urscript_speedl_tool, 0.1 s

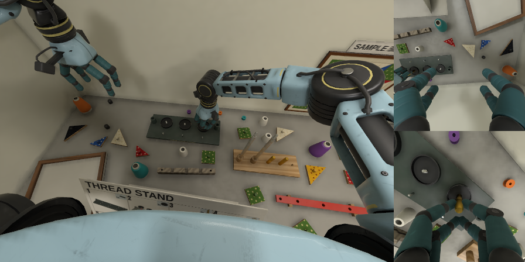R 42 556 370, 0 100 0, 84 0 54, 6, tips 18 -12 130, 19 11 130, -19 4 131, -19 -5 130. L -281 307 337, 1 100 0, -98 1 21, 80, tips 18 48 131, 19 -48 131, -19 -49 131, -19 48 131. Base. Head 5 59. Camera 620, 0 86 51, 100 0 0

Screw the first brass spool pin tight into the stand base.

speedl(in_tool([0.000, -0.016, 0.000, 0.00, 0.00, 0.69]), a=5) # right
rq_move(255) # right
set_thumb([0.000, 0.000, 0.000]) # right
set_index([0.000, 0.000, 0.000]) # right
set_middle([0.000, 0.000, 0.000]) # right
set_ring([0.000, 0.000, 0.000]) # right
speedl(in_tool([0.000, 0.000, 0.000, 0.00, 0.00, 0.00]), a=5) # left
rq_move(70) # left
set_thumb([0.000, 0.000, 0.000]) # left
set_index([0.000, 0.000, 0.000]) # left
set_middle([0.000, 0.000, 0.000]) # left
set_ring([0.000, 0.000, 0.000]) # left
set_base([0.000, 0.000, 0.00])
set_head([0.00, 0.00])
